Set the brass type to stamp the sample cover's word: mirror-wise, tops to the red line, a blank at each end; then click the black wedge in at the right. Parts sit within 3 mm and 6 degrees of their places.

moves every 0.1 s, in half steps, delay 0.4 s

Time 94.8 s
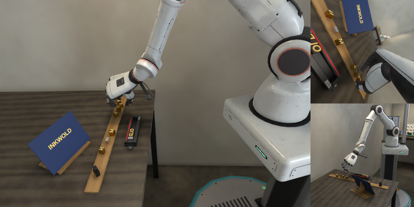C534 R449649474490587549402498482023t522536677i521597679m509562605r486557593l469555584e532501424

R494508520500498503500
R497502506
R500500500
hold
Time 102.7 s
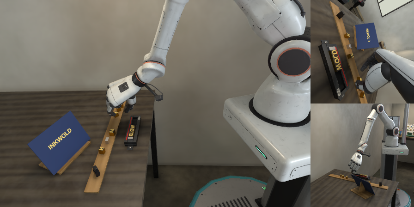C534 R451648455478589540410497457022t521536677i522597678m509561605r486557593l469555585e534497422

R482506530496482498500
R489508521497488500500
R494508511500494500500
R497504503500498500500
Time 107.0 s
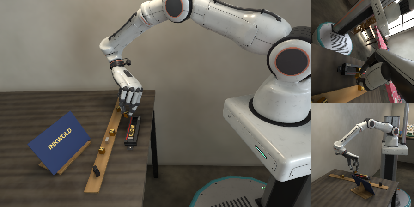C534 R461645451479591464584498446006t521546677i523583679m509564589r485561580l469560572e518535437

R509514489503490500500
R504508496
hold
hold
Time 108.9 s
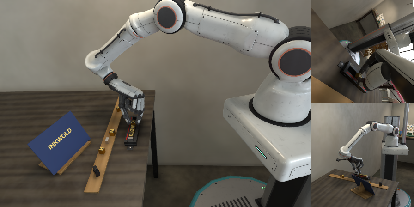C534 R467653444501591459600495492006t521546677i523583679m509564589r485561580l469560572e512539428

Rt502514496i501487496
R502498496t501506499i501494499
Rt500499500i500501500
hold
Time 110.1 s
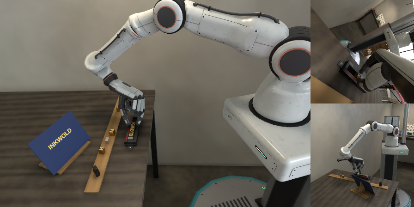C534 R467653443501591459600496492011t522542677i523586679m509564589r485561580l469560573e512538428

R487494466497584503500r500501505l501498504
R487494468497584503500r500500503l501500502
R487496468496584504500l501500502
R487496468497582506500m500500501
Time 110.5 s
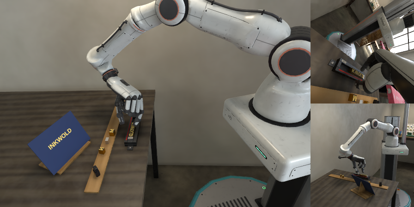C534 R462649437487591461592496461023t522535677i522597678m509562598r486557588l469557579e514532429

R487496468498580504500
R487496468498580504500
R486496467498582504500
R486496470498578504500
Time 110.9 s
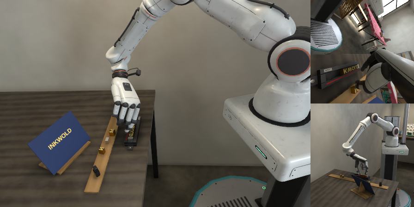C534 R457649430465591476551497414023t522535677i522598678m509562604r486557593l470555584e522518431

R488498473500570503500
R490498477501564504500
R489498480501554504500
R489500480501550501500
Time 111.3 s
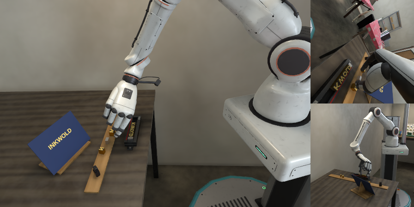C534 R453648424456590501492497400023t522535677i522598678m509562605r486557594l470555585e529504426

R489498483501546501500
R489498483503542503500
R489498483503540503500
R491500484501540501500
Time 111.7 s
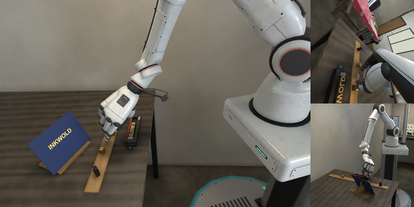C534 R450648420461590522445497416023t522535677i522598678m509562605r486557594l470555585e531497416

R488498484501540501500
R489498485504538502500
R489498485504536502500
R489500485503536500500
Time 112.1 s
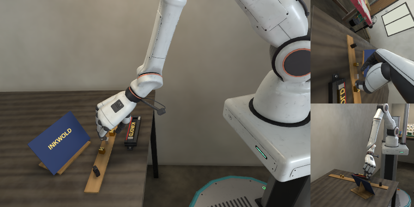C534 R447648417471589534421497438023t522535677i522598678m509562605r486557594l470555585e530495407

R488500484503536500500
R486500485504536502500
R486498485506536500500
R485500484504536499500
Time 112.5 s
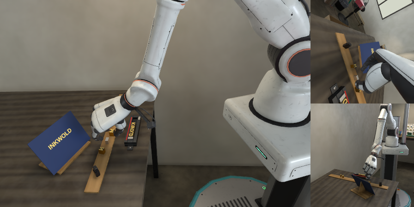C534 R445648414481589541407497464023t522535677i522598678m509562605r486557594l470555585e528495398

R486500483503536500500
R484500482503536500500
R484502482503534497500
R485504484503530497500
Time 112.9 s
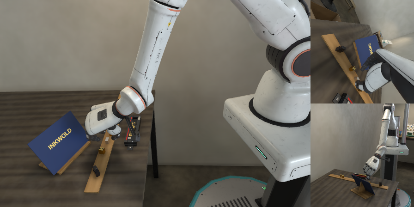C534 R442648412493589546400497491023t522535677i522598678m509562605r486557594l470555585e525497390

R491506487503522500500
R493508490503514500500
R497506494501508499500
R499502499
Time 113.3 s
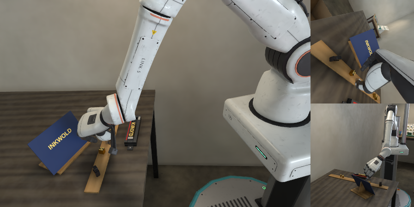C534 R439649408506589546402498518023t522535677i522598678m509562605r486557594l470555585e521501383

hold
hold
hold
hold
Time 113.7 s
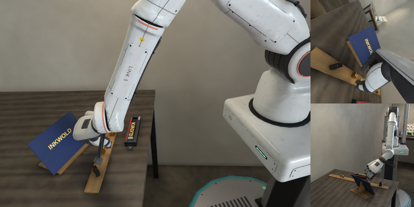C534 R438651406513588546405498530023t522535677i522598678m509562605r486557594l470555585e518505379

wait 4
R501498501
hold
hold
hold
R500512500500500503500t500506500i500495500
R500526500
R500528500500500503500t500506500
R500520500t500505500i500495500
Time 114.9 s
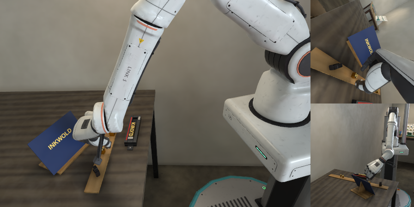C534 R438651406513588546405498530023t522535677i522598678m509562605r486557594l470555585e518505379

R501508501t500505500i500495500
Rt500505500i500495500
Rt499505500i500495500
Rt499506500i500495500
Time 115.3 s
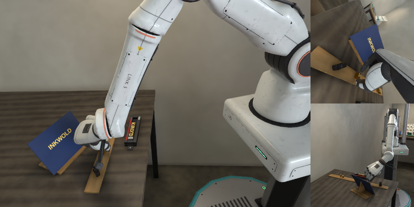C534 R437656406512588546405497530015t522542677i522594678m509562605r486557594l470555585e516508379

Rt499506500i500495500
Rt500504499i500496499
Rt501509497i501491497m500500497r500500497l500500497
R503498500t502514495i502486495m500500495r500500496l501500496
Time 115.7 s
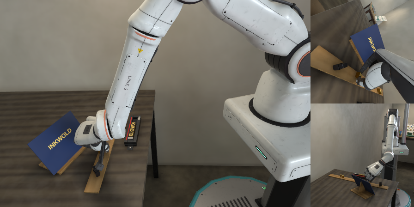C534 R437656406511588546405496530006t521547677i522588678m509562605r486557594l470555585e515509379

R503486500t502516495i502485495r500500496l501501496
R504470504t502517494i503485495m500500495r500500496l501501496
R518452522500498500500t502517495m500500496r500500496l501501496
R534446545500494500500m500500496r500501496
